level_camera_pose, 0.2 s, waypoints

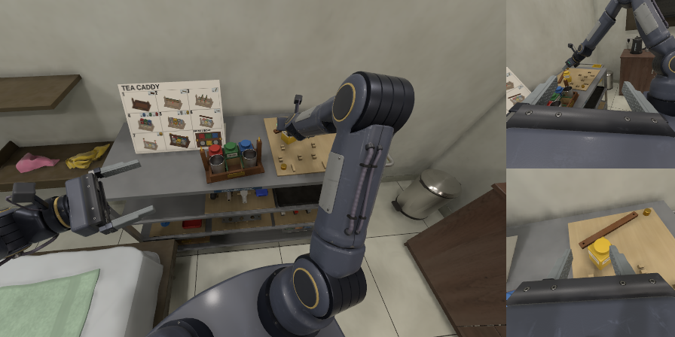R 148 532 687, 2 56 83, 100 0 -2, 62. L -242 361 246, 87 7 49, 47 20 -86, 110. Base. Camera 690, 0 77 63, 100 0 0
R537633422502556583600500498062 L439590311587507549547520414110 B500500500

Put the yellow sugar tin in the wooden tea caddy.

R543636426503556583600500496062 L440590312587507549547520414110
